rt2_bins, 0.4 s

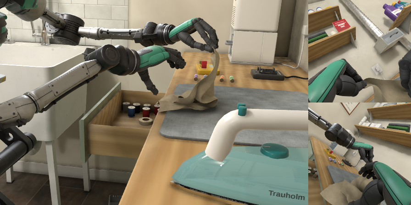R 510 165 258, 42 54 -73, 46 57 68, 76, tips 15 1 125, 21 91 125, 4 92 125, -13 93 122, -28 94 108. L 628 246 333, 77 -38 -52, -46 23 -86, 0, tips 22 -43 124, 17 -52 126, 5 -43 122, -13 -47 121, -28 -49 109. Camera 607 -720 471, -13 94 -31, 99 15 3

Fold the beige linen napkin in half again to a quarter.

0 127 148 122 128 128 132 147 128 139 128 128 115 128 128 115 128 128 116 128 129 118 129 128 128 128 128 128 128 255 128 128 128 128 128 128 128 128 128 128 128 128 128 128 128
